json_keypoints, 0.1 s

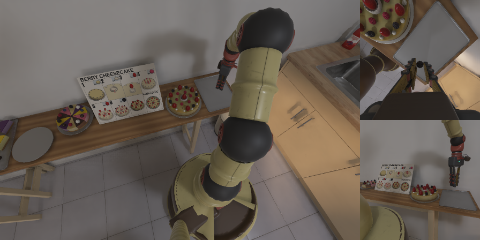R 483 -395 138, 1 -1 -100, 53 -85 1, 21. Base. Camera 34 152 865, 43 -24 -87, -49 -87 0
{"arm": {"points": [482.1, -394.0, 257.8, 471.9, -377.5, 137.6, 493.8, -412.3, 138.0]}, "base": [0.0, 0.0, 0.000]}

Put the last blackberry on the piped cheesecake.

{"arm": {"points": [487.2, -336.8, 263.8, 476.5, -321.7, 143.8, 497.5, -351.6, 143.8]}, "base": [-0.1, -0.2, 0.000]}
